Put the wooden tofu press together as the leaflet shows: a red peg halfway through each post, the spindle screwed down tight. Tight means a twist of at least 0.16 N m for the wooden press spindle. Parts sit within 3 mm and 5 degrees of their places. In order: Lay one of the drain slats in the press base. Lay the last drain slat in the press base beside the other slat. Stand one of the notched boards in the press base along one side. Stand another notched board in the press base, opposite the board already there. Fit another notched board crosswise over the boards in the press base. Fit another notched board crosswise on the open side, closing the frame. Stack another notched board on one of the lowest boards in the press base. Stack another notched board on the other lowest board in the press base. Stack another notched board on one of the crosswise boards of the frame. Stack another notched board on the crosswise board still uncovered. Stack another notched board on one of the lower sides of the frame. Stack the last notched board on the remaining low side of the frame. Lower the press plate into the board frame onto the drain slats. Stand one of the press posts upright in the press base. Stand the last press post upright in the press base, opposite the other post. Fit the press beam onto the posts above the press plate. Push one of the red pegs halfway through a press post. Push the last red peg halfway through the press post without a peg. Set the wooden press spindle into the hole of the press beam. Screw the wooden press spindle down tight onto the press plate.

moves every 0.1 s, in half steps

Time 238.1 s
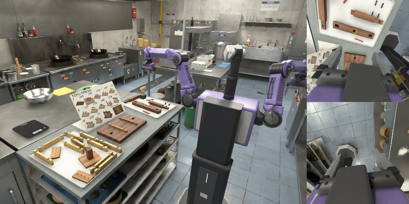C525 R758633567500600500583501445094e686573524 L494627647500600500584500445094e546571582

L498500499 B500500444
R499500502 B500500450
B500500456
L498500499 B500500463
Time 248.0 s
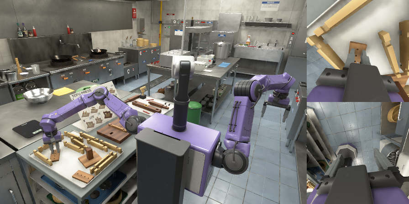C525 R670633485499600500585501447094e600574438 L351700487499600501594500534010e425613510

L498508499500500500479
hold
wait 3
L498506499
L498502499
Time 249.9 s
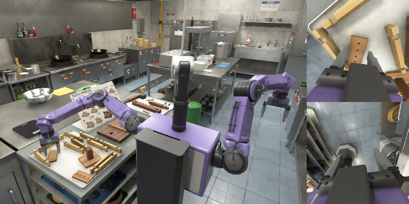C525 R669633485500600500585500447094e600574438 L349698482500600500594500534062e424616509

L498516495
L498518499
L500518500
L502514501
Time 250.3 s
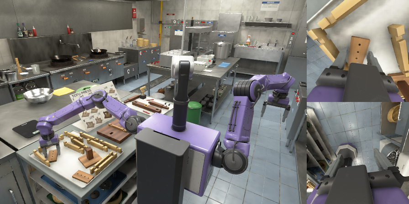C525 R669633485500600500585500447094e600574438 L349701482500600500594500534062e423617509

L503510499
hold
L500502500
hold
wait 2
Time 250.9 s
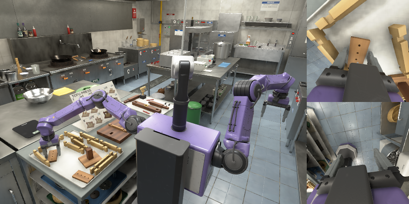C525 R669633485500600500585500447094e600574438 L349702482500600500594500534062e423618509

L501498498501500498495
L501496498
hold
hold
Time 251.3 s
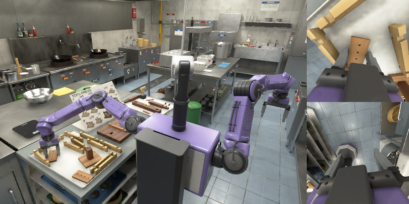C525 R669633485500600500585500447094e600574438 L349702482500600501594499534057e423618508

hold
hold
hold
L500500500500500500460
L500500500500500500460
L500500500500500500460
L500500500500500500490
L500500500500500500490
L500500500500500500490
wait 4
L500494500
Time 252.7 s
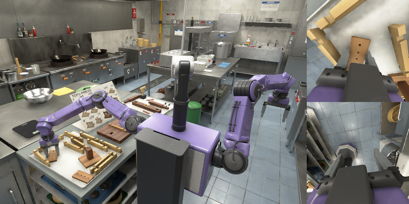C525 R669633485500600500585500447094e600574438 L349702482501600501594499534049e423618508

L500490500
L500478500
L500470500
L500456500
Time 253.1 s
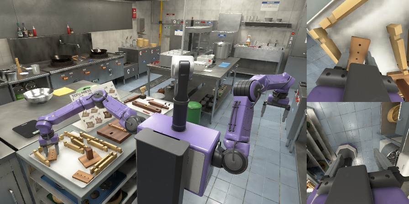C525 R669633485500600500585500447094e600574438 L349699482500600501594499534049e423616509

L500448500
L505444504500502500500
L511446509500504500500
L523454523500506500500
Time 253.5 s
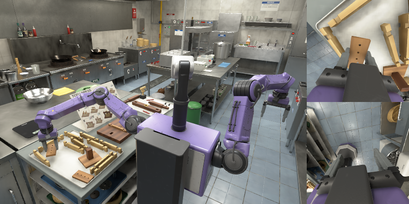C525 R669633485500600500585500447094e599574438 L349691482500600501594500534049e426612510

L535462535500510500500
L552476551500516500500
L567484563500520500500
L577494574498522499500e575464543
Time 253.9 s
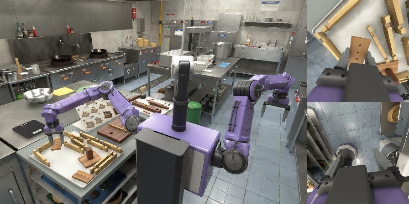C525 R669633485500600500585500447094e599574438 L358685490499600501597500526049e434605515

L583498581499524497500e580470543
L586500583499524497500e583474540
L586498583501524498500e584472534
L585498580501524498500e584474527
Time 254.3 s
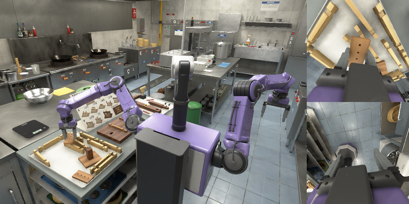C525 R669633485500600500585500447094e599574438 L372684505500600500599500512049e449600522

L586498578501524498500e585476521
L588498579501524498500e586480517
L590496580501526498500e590482514
L589498582501526498500e587486509
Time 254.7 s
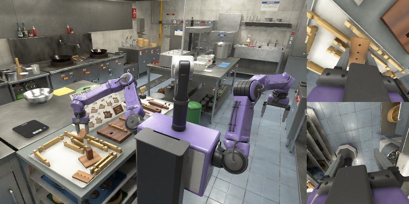C525 R669633485500600500585500447094e599573438 L388684519500600500600500496049e465596526

L588498583500524500500e585488506
L586498584500524500500e580490501
L584496584500524500500e574492499
L584498584501524498500e570496495
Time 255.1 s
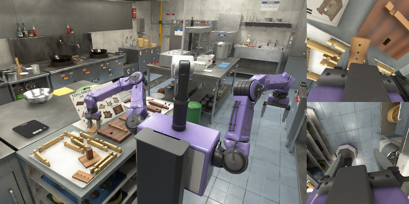C525 R669633485500600500585500447094e599573438 L403684534500600500598500481049e479594527

L583496586501524498500e566500493
L584498588501524498500e562502492
L584500588501524498500e558504492
L580502582500524500500
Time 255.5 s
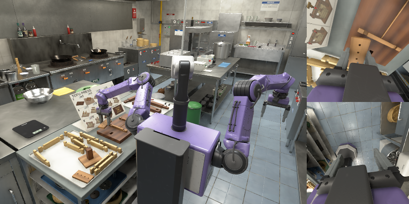C525 R669633485500600500585500447094e599574438 L418683549500600500595500467049e491595526

L576504576500524500500
L569508567500520500500
L562512559501518498500e529510499
L554516551501514498500e525516502
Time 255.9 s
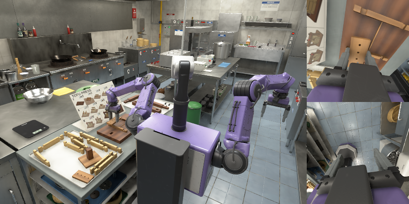C525 R669633485500600500585500447094e599574438 L429685560500600500590500456049e498596525

L547520544501514498500
L536522537500510500500
L525518528502508501500
L518512519502506501500
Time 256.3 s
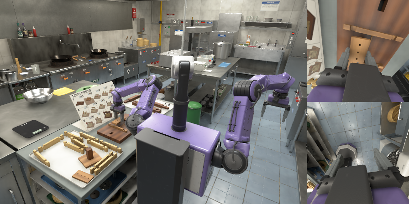C525 R669633485500600500585500447094e600574438 L438688568500600500586500449049e501599525

L512508512
hold
hold
hold
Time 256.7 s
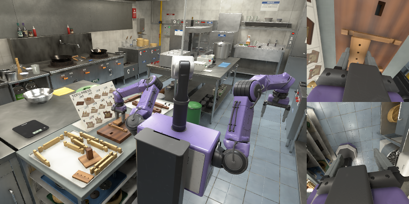C525 R669633485500600500585500447094e600574438 L439690570500600501585500448049e501599526

hold
L501500498
L502500496
L502500496
L502502496
L502504496498502499500
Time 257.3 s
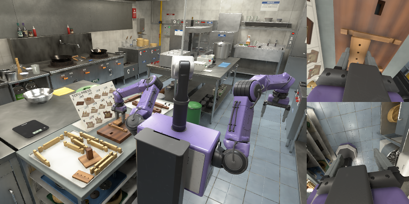C525 R669633485500600500585500447094e600574438 L439690570500600501585500448049e502599525

L502504494
L502504494
L502504494
hold
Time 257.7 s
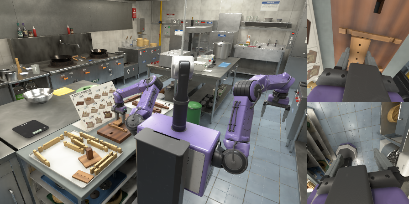C525 R669633485500600500585500447094e600574438 L440691569500600500585499447049e502599525

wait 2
L500500500
L500502500
L498504499
L498506499500498500500
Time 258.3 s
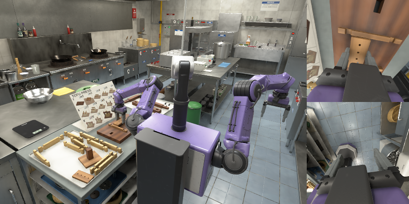C525 R669633485500600500585500447094e600574438 L440691568500600500585499447049e502599525

L498506499
L498508499
L500510500
L500512500
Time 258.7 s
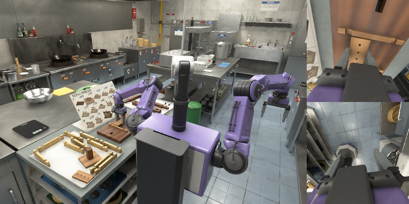C525 R669633485500600500585500447094e600574438 L440693568500600500585499448049e501600526

L500512500
L500510500
hold
hold
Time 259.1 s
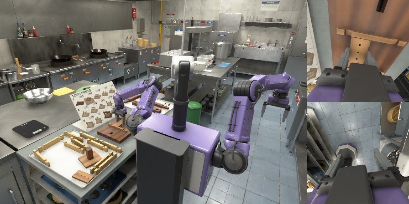C525 R669633485500600500585500447094e600574438 L440695569501600500585499448049e501601527

hold
L500502500
hold
L500504500
L500504500
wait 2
L500504500500500500514
L500504500500500500509
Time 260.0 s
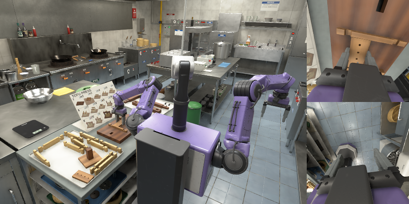C525 R670633485500600500585500447094e600574438 L440695569501600500585499448049e500601527

hold
hold
hold
hold
L498496499e508504501
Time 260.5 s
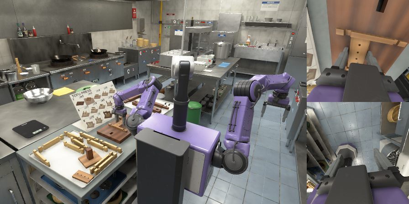C525 R670633485500600500585500447094e600574438 L440695569501600500585499448058e501601527

L498492499
L498482499
L498472499
L498464495500498500500
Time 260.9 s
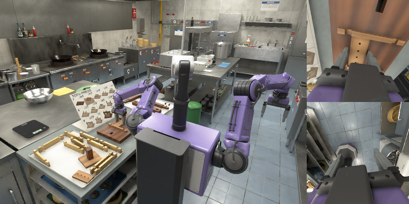C525 R669633485500600500585500447094e599573438 L439693568501600500585499448058e501600526

L497460486500494500504
L493458471500488500500
L490460452500482500500
L483464434500474500500e515476476
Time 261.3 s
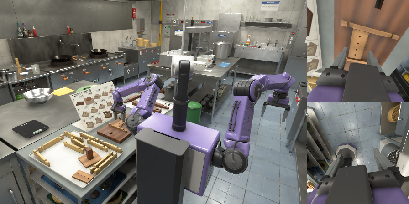C525 R669633485500600500585500447094e599573438 L438686564501600500588500453062e502596523

L479468417500468500500e515478474
L475468407498464499500e513478475
L475468400498462499500e508474475
L474470398498460499500e508474477
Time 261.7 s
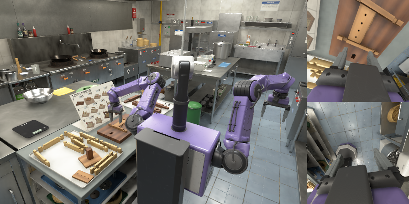C525 R669633485500600500585500447094e600574438 L434680549501600500596499472062e505591518

L475472396499460502500e505478478
L473472395499460502500e502480481
L473472395498460499500e498484484
L472476397498460499500e491486490
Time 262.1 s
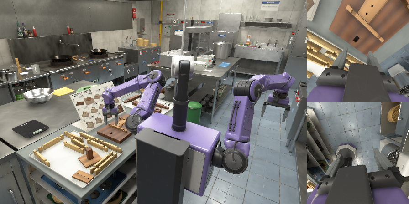C525 R670633485500600500585500447094e599573438 L430675530500600501600500496062e505587515

L472480399498460499500e486488496
L472486397498460499500e480490500
L474494393498460499500e474492504
L475500391497458501500e467496510
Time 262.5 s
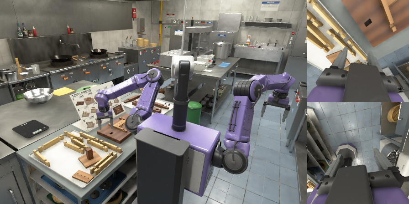C525 R669633485500600500585500447094e600574438 L425672512501600501598499521062e502585514

L474502389497458501500e460496513
L474502389497458501500e447496517
L473504391500458500500e436496516
L472506392499458502500e428496517
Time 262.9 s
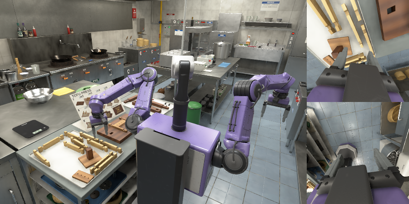C525 R670633485500600500585500447094e600573438 L420672493501600501589499545062e493584516

L473508391497458501500e418498513
L473508391497458501500e410500507
L473508391497458501500e403502502
L472506392497458501500e396502495
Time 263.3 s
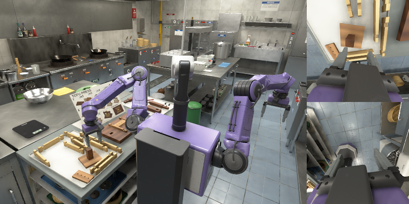C525 R669633485499600500585500447094e600574438 L416674474500600501575499566062e478583517

L471506390498460499500e392504489
L471506390498460499500e388508478
L471510390497460501500e389512470
L473514401497464501500e399514468
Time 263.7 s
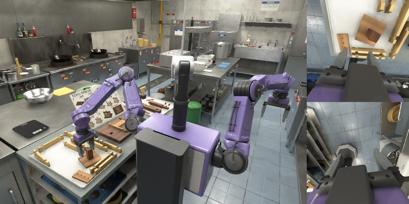C525 R669633485499600500585500447094e600574438 L411675455500600502556498583062e458584513

L475520415497468501500e406528475
L483530438497476501500e418542489
L488540456497484501500e430550501
L492550477497492501500e443552506
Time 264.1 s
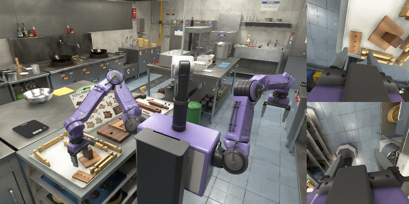C525 R669633485500600500585501447094e600574438 L408680443500600501542499591062e443590510

L496556489e455550509
L497552497e465548511
L499544497e471546512
L499530497e478538510
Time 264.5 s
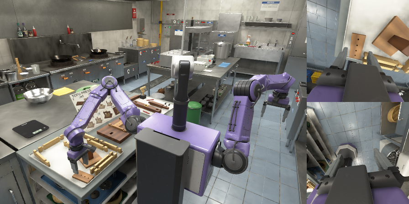C525 R669633485500600500585500447094e600573438 L407689442500600500541500591062e436598512

L498520499e486528507
L498510499
hold
hold
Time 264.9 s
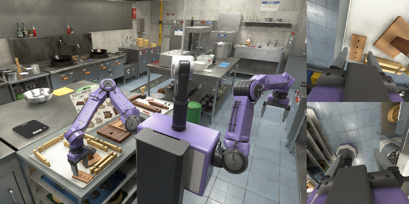C525 R669633485500600500585500447094e599573438 L407691442500600500541500591062e434602513

hold
L500502500500498500500
L498506499
L498512499
L498518499
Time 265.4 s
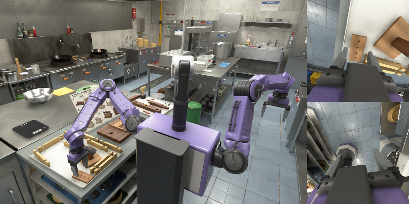C525 R669633485500600500585500447094e599573438 L406692441500600500540500592062e434602512

L500524500
L500526500e488520502
L498528499e488526503
L498528499e488528503
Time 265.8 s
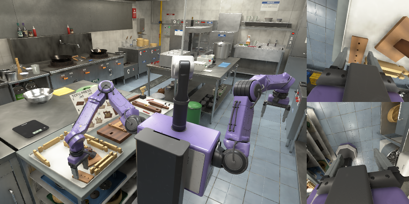C525 R669633485500600500585500447094e600574438 L406697441500600500540500592062e432605512

L498528499e489520500
L501524498e490514498
L501518498e491508496
L503514499
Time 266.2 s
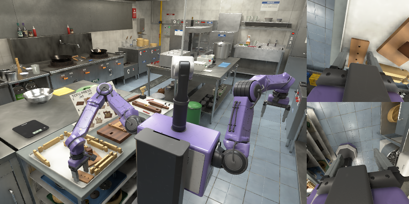C525 R669633485500600500585500447094e600574438 L406701441500600500540500592062e430608512

L503512499
L500508500
L500504500
hold
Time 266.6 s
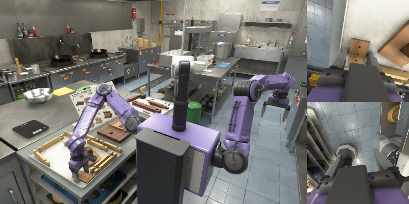C525 R670633485500600500585500447094e600574438 L406703441500600500540500592062e429608511

hold
L500502500500500500460
L500502500500500500460
L500502500500500500460
L498502499500500500490
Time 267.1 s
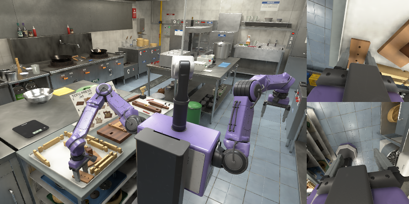C525 R670633485500600500585500447094e600574438 L406703441500600501540500592049e429608511

L498502499500500500490
L498502499500500500490
L500502500
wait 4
L500496500
L500490500
L500476500
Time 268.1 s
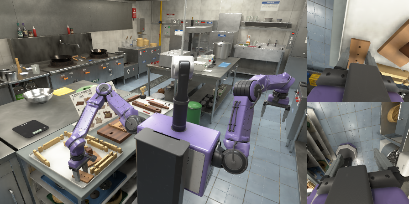C525 R669633485500600500585500447094e600574438 L406702441500600500540500592049e429608512

L500464500
L502448501
L502436501
L498430504500502500500
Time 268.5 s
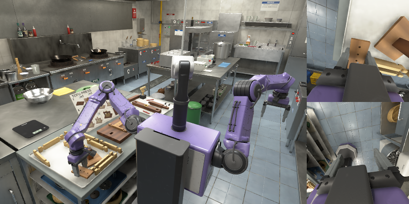C525 R669633485500600500585500447094e599574438 L406692441500600500540500592049e433605513

L496432509500504500500
L493438521500510500500
L491444535500518500500
L484452552500526500500
